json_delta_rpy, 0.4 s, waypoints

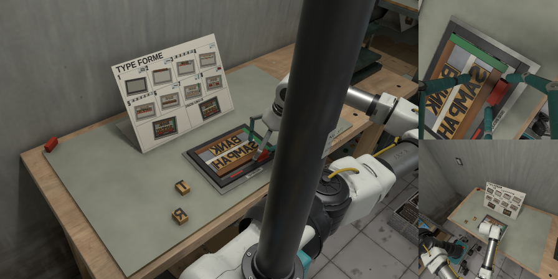R 378 -473 57, 26 -2 -97, -96 7 -26, 71, tips 0 -42 199, 36 21 199, -36 21 199. Base. Camera -118 246 854, 53 -52 -67, -66 -75 5

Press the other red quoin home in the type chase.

{"arm": {"position": {"x": 0.6, "y": 1.8, "z": 30.9}, "thumb": {"thumb_x": 0.0, "thumb_y": -0.2, "thumb_z": -0.2}, "index": {"index_x": -0.1, "index_y": 0.0, "index_z": 0.0}, "middle": {"middle_x": -0.3, "middle_y": -0.1, "middle_z": 0.0}}, "base": {"forward": 0.0, "left": 0.2, "turn_left": 0.0}}
